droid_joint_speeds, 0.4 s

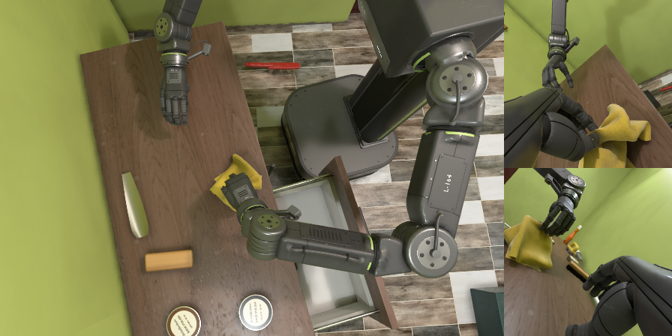R joints 98 19 -134 73 -135 -34 -127, 597 34 869, 14 55 -82, 20 80 57, 45, tips 13 10 104, 18 68 105, 4 68 105, -10 69 102, -23 70 92. L joints 63 65 -64 93 119 -64 -62, 504 253 882, 4 -17 -98, -20 96 -18, 0, tips 13 -38 102, 18 -50 105, 3 -47 104, -10 -44 102, -23 -45 92. Torso joints 639. Camera 528 391 1719, -7 -21 -98, -96 27 1

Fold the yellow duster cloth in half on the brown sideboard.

[0.00, 0.00, 0.00, 0.00, 0.00, 0.00, 0.00, 0.44, 0.000, 0.000, 0.000, 0.000, 0.000, 0.000, 0.000, 0.000, 0.000, 0.000, 0.000, 0.000, 0.000, 0.000, 0.000, -0.07, 0.06, 0.00, -0.04, 0.00, -0.02, -0.11, 1.00, 0.000, 0.000, 0.000, 0.000, 0.000, 0.000, 0.000, 0.000, 0.000, 0.000, 0.000, 0.000, 0.000, 0.000, 0.000, 0.000]
